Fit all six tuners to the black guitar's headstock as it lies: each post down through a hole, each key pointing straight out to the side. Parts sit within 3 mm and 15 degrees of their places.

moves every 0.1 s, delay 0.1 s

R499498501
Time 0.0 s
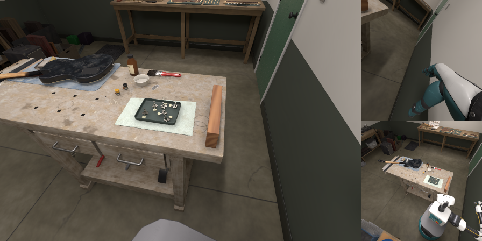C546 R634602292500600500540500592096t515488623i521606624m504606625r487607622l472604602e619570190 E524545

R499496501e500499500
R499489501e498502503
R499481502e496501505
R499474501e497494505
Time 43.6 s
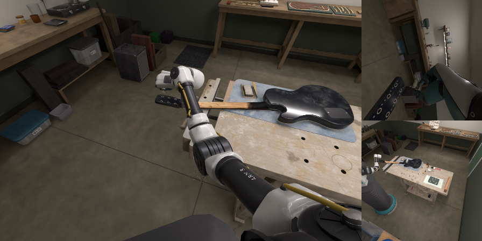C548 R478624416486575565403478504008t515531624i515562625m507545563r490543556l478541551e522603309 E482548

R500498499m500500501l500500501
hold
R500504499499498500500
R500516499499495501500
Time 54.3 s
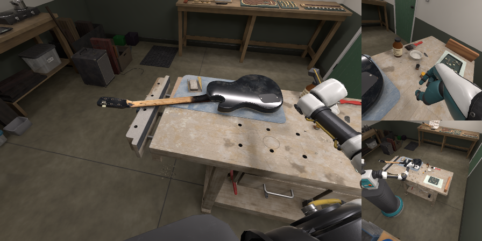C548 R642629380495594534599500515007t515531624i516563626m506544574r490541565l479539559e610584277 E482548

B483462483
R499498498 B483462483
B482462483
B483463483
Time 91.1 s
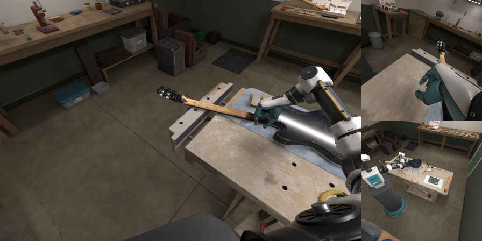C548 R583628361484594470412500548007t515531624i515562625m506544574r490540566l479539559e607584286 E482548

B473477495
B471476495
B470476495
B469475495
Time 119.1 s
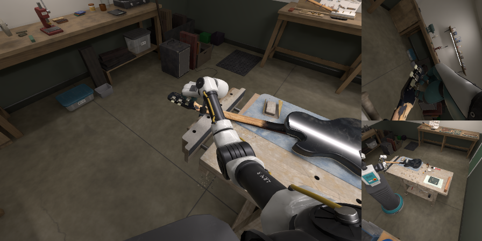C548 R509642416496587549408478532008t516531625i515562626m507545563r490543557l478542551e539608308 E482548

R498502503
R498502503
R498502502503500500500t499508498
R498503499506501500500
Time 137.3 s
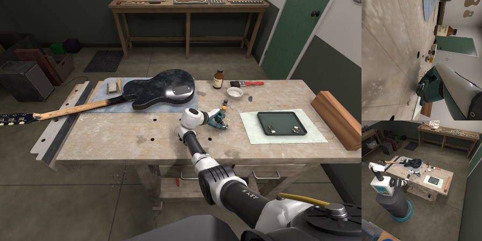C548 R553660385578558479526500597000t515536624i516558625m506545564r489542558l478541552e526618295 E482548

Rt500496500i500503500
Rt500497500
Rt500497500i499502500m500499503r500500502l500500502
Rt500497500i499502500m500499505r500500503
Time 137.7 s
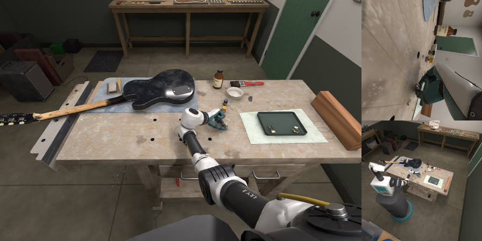C548 R553660385578559479526500597005t515533624i516561625m506545564r489542558l478541553e526618295 E482548

R499497498t500493500i499507500m500501504r500500504l501498503
R500491498501500502500t500492500i499508500m500501504r500500503l500499503
R502486498502500506500m500501503
R504483498504500513500r500500502l500500502
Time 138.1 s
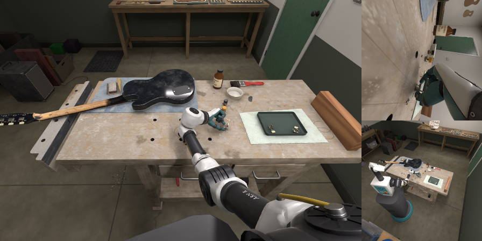C548 R553658385576562480526500597017t515525624i515569625m506545571r490542562l478540557e527619294 E482548

R505484497505500519500m500500502r500500502
R507484497506500524500
R509486497507500528500r500499501l501500501
R511487496508500529500m500499501r500499501
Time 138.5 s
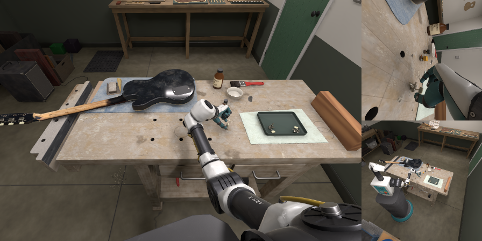C548 R556653384552584486526500597019t515524624i515570625m506545572r490542564l478540558e536623290 E482548

R512489495508500530500
R513492495508500530500m500499501r500499501l500499501
R513494496508500530500m500499501
R513496495508500530500
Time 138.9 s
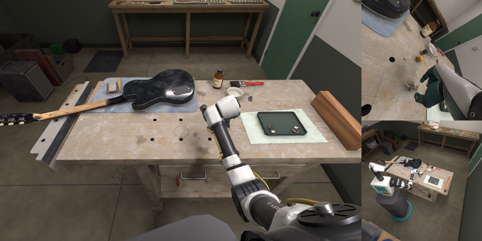C548 R559651383513599497526499597018t515524624i515570625m507544574r490540566l479539559e556624284 E482548

R513498495508500531500
R512501495508500531500
R511503496508500531500
R511505496508500531500
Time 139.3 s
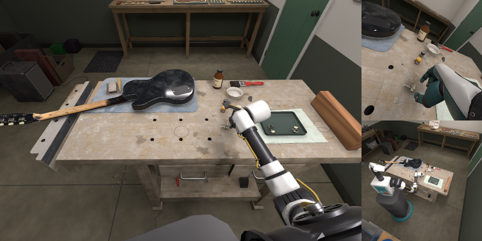C548 R562652382471595508525500597018t515523624i515570625m507543574r490540566l478539559e583617275 E482548

R510505497508500530500
R509506498507500528500
R507507499506501525500
R506507500506501521500
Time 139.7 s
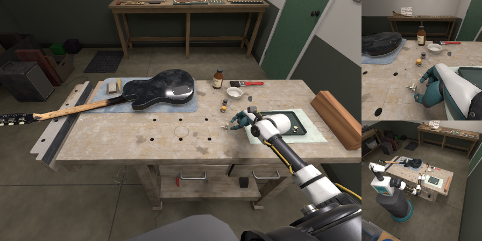C548 R564653382440578515524500597018t515523624i515570625m507543574r490540566l478539559e595610270 E482548

R504505500505501516500
R502502500503501510500
hold
hold
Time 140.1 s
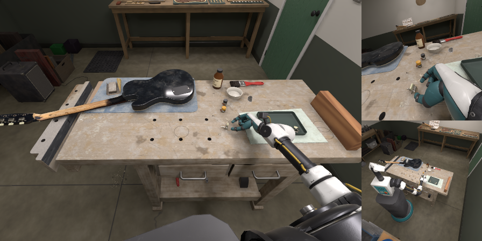C548 R565655382426564520526500597018t515523624i515570625m507543574r490540566l478539559e598606269 E482548

R499498499
hold
R498501500500498499500
R496506501499495499500
R493508502500494500500
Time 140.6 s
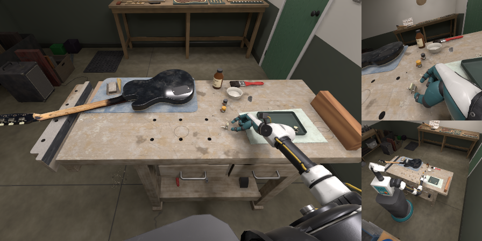C548 R565656382426565517523500597018t515523624i515570625m507543574r490540566l478539559e597607271 E482548

R489508502500496500500
R488507502
R490506501
R493502501
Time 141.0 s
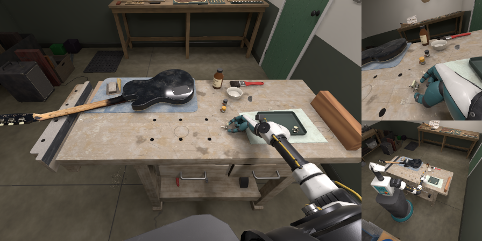C548 R561660383425564515519500598018t515523624i515570625m507543574r490540566l478539559e594609273 E482548

R496501500
hold
hold
hold
Rt500504500i500497500
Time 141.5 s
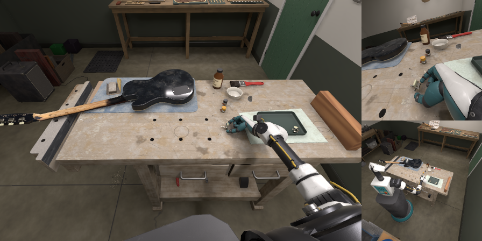C548 R560661383425564515519500598018t515523624i515570625m507543574r490540566l478539559e592611273 E482548

hold
Ri500497500
Rt500503500i500497500
Rt500503500i500497500
Ri500497500
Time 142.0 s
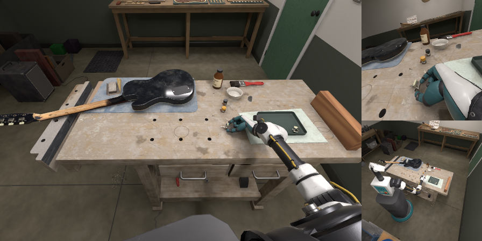C548 R560660383425564515519500598012t515528624i515567625m507543574r490540566l478539559e592611273 E482548

Rt500503500i500497500
Rt500503500i500496500
Ri500501500
Rt500504499i501495499
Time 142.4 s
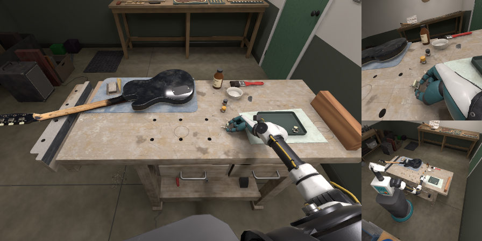C548 R560660383425564515519500598008t515530624i515564625m507543574r490540566l478539559e592611273 E482548

Rt501510497i502489497m500500497r500500497l501501498
Rt501515495i502483494
Ri502485495m500500497r500500497l501500497
Rt501515495i502484495m500500497r500500497l500500498
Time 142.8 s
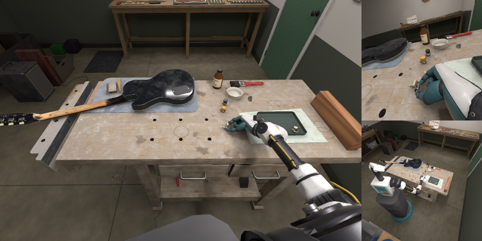C548 R560661383425564515519500598006t515532624i515563625m507543572r490540564l479540558e592611273 E482548

Rm500500497l500500498
Rm500500497r500500497l500500498
Rm500500497r500501497l501501498
R499496499
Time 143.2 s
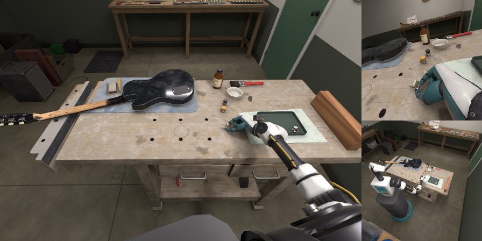C548 R560660383425564515519500598006t515532624i515563625m507543568r490540560l479540555e592611273 E482548

R499487499m500500497r500501497l500501498
R499475499
R499464499499500498500
R498458498497500495500t502515495m500501498r500501499l500501498
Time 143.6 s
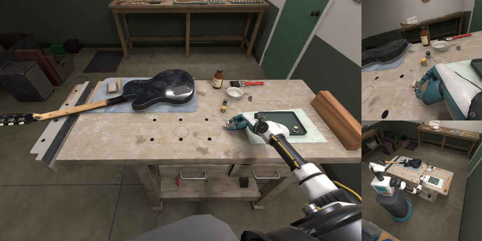C548 R560654383425565515519500598006t515532624i515563625m507544565r490541557l478541552e596607272 E482548

R497461498494500489500
R497466498491501483500
R496470499488501477500r500501499
R497471500487502474500
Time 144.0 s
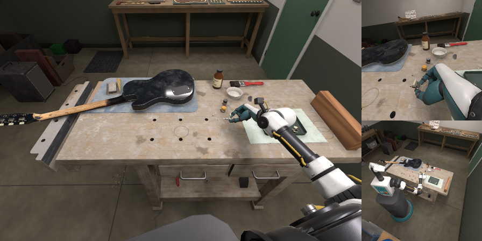C548 R560642382435576510520505598006t515532624i515563625m507544563r490542556l478542551e600603273 E482548

R497475500486502473500
R497478500486502472500
R496483499485501472500
R496487499485501473500
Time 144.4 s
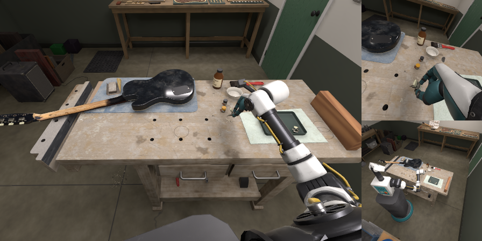C548 R561631382472596493529515595006t515532624i515563625m507545563r490543556l478542550e579612289 E482548

R495492498484501473500
R495495498484501472500
R494497498484501472500
R495498499485501473500
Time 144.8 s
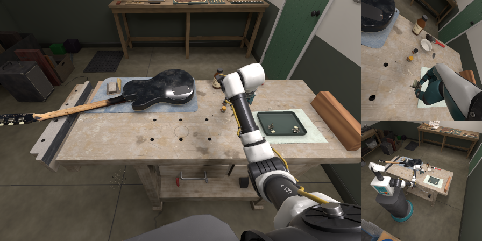C548 R563629381508596473539522590006t515532624i515563625m507544563r490543556l478542550e552613302 E482548

R495499499486501474500
R495501499487500476500
R495501499489500480500
R496501499492500485500
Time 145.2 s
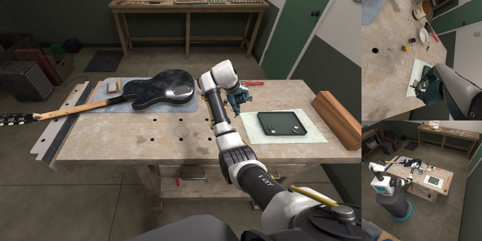C548 R563628380535583457548523585006t515532624i515562625m507544563r490543556l478542550e539610306 E482548

R498499499495500491500
R499499499
hold
hold
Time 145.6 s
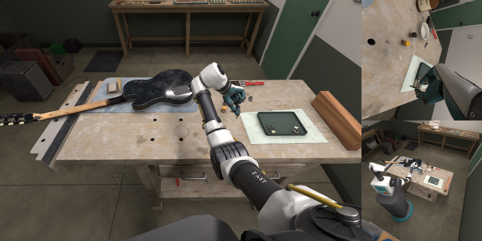C548 R562628380546574451551523583006t515532624i515562625m507544563r490543556l478542550e534608308 E482548

hold
hold
R499499498
hold
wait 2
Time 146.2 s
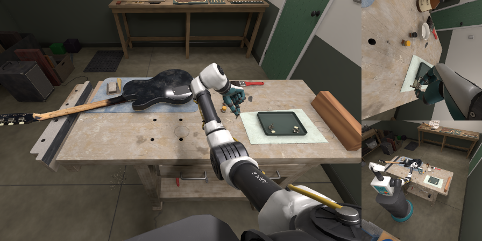C548 R562629380546574451551523583006t515532624i515562625m507544563r490543556l478542550e534608308 E482548

hold
B501503499
B502507498
B502510498
B503513497
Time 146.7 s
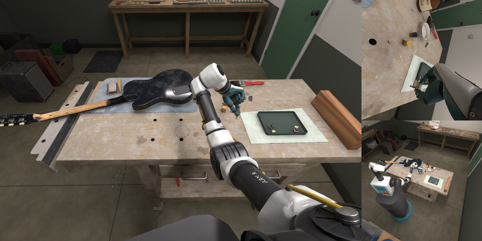C548 R562629380546574451551523583006t515532624i515562625m507544563r490543556l478542550e533608308 E482548

B504516496
B505519495
B505522494
B506526493
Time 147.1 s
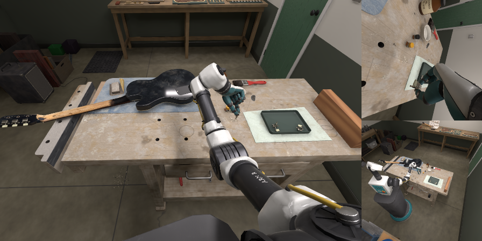C548 R562629380546574451551523583006t515532624i515562625m507544563r490543556l478542550e534608308 E482548

B507529493
B508532492
B509534491
B510537490
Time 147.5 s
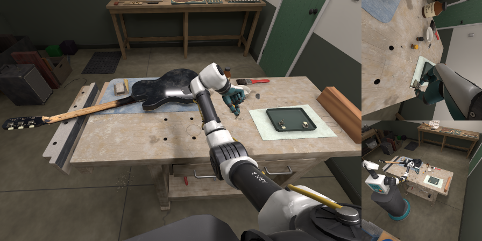C548 R562629380546574451551523583006t515532624i515562625m507544563r490543556l478542550e534608308 E482548

B510541490
B510543489
B511546488
B512547488
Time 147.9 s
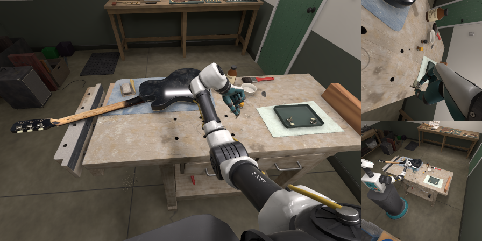C548 R562629380546574451551523583006t515532624i515562625m507544563r490543556l478542550e534608308 E482548

B513550487
B514553486
B514555486
B514557486
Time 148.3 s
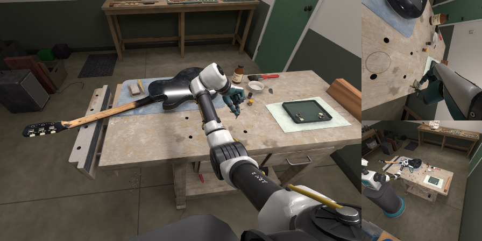C548 R562629380546574451551523583006t515532624i515562625m507544563r490543556l478542550e534608308 E482548

B515559485
B516562484
B516563484
B516564484
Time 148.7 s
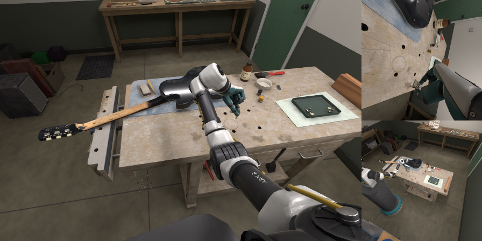C548 R562629380546574451551523583006t515532624i515562625m507544563r490543556l478542550e534608308 E482548

B517565483
B518568482
B518568483
B518570482
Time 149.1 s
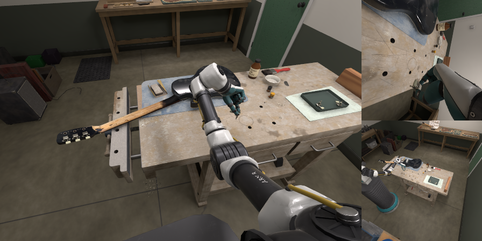C548 R562629380546574451551523583006t515532624i515562625m507544563r490543556l478542550e534608308 E482548

B518571482
Rt501514496i503484494 B518571482
B518571482
B519572481
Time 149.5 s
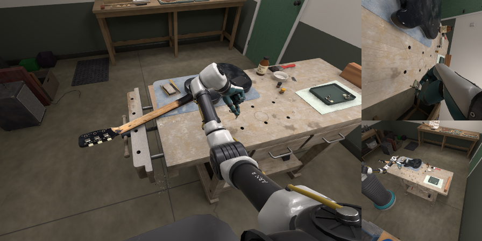C548 R562629380546574451551523583006t515532624i516562625m507544563r490543556l478542550e535608308 E482548

B519573481
B519574481
B519573481
B519573481
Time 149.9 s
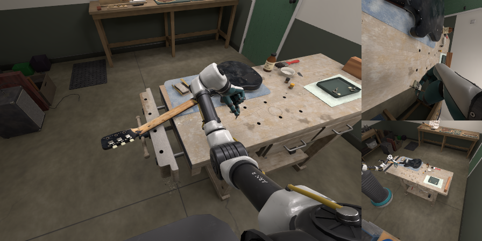C548 R562629380546574451551523583006t515531624i516562625m507544563r490543556l478542550e534608308 E482548

B519572482
B519572482
B518572481
B518571482
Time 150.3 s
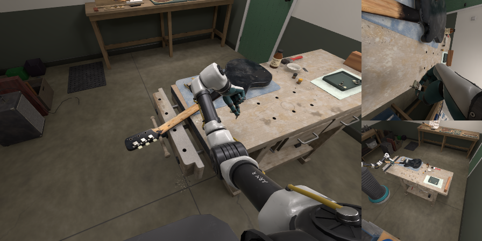C548 R562629380546574451551523583006t515531624i516562625m507544563r490543556l478542550e535608308 E482548

B518570482
B518570482
B518569482
B518568483
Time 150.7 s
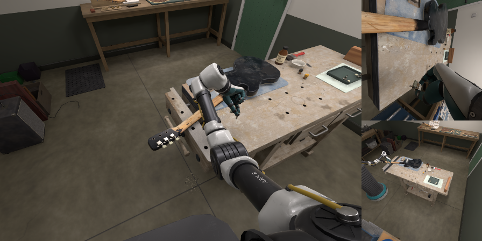C548 R562629380546574451551523583006t515531624i516562625m507544563r490543556l478542550e538608309 E482548

B517565483
Rt502516495i502486495 B516564483
B516563484
B516562485
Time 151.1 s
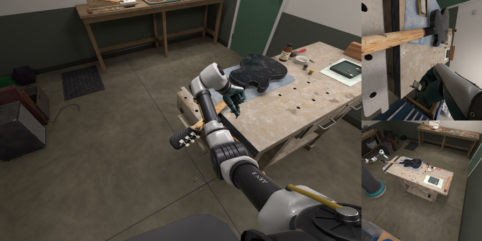C548 R563629380546574451551523583006t515532624i516562625m507544563r490543556l478542550e534608308 E482548

B515558485
B514557485
B514555486
B514553487
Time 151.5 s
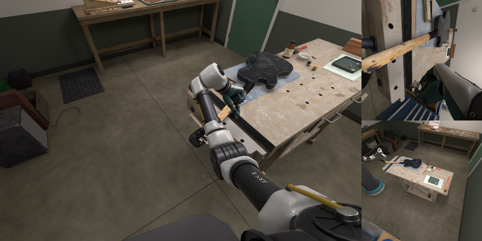C548 R563629380546574451551523583006t515532624i516562625m507544563r490543556l478542550e538608308 E482548

B513550487
B512548487
B511545488
B510542489
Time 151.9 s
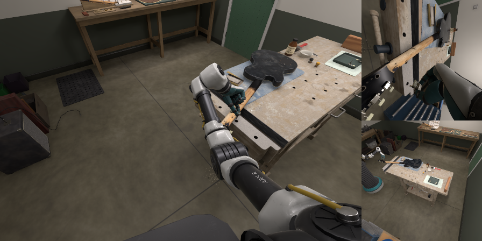C548 R563629380546574451551523583006t515532624i516562625m507544563r490543556l478542550e535608308 E482548

B510540490
B509537491
B509535491
B508532492
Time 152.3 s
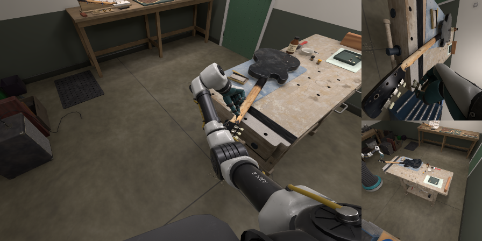C548 R563629380546574451551523583006t515532624i516562625m507544563r490543556l478542550e535608308 E482548

B507528493
B506525493
B506522494
B505520495
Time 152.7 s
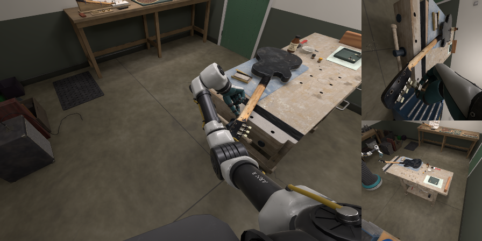C548 R563629380546574451551523583006t515532624i516562625m507544563r490543556l478542550e535608308 E482548

B504516496
B503513497
B502510498
B501506498
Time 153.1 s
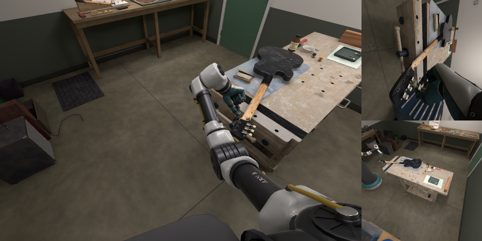C548 R563629380546574451551523583006t515532624i516562625m507544563r490543556l478542550e535608308 E482548

B501503499
hold
hold
hold
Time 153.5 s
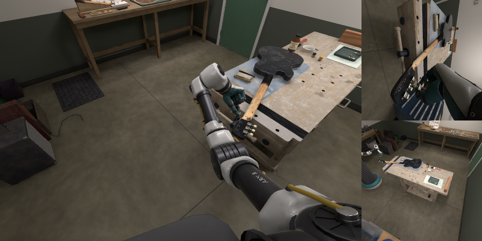C548 R563629380546574451551523583006t515532624i516562625m507544563r490543556l478542550e535608308 E482548

hold
R511507509502499501500
R524517520503499503500
R527522521502499503500
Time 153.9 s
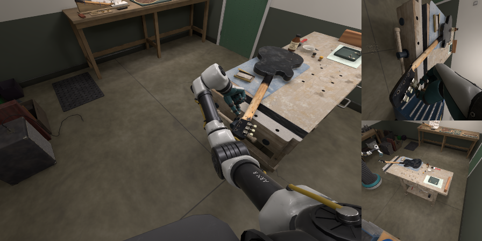C548 R567632384545575452550523584006t515532624i516562625m507544563r490543556l478542550e538606310 E482548

R520521515502499502500
R511519507
R504515502
R501508499
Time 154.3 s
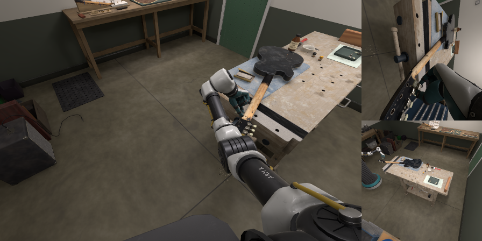C548 R572641388544577454549522584006t515532624i516562625m507544563r490543556l478542550e540605311 E482548

hold
hold
hold
hold
hold
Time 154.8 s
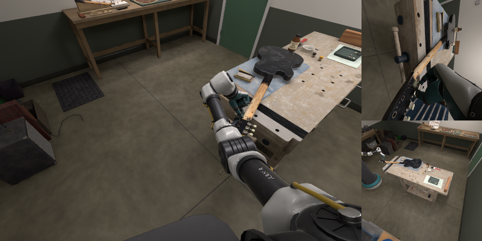C548 R573642389544577454549522584006t515532624i516562625m507544563r490543556l478542550e540605311 E482548

R499497499
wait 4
R500500498
R501502497500499500500
R503504497
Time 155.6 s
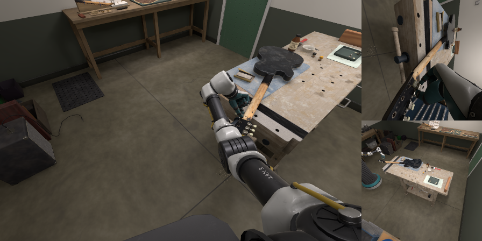C548 R573642389545577454549522584006t515532624i516562625m507544563r490543556l478542550e541605310 E482548

R503503497500500499500
R501502498500500498500t503517495i502487496
R498502498500499496500
R495503498499498491500
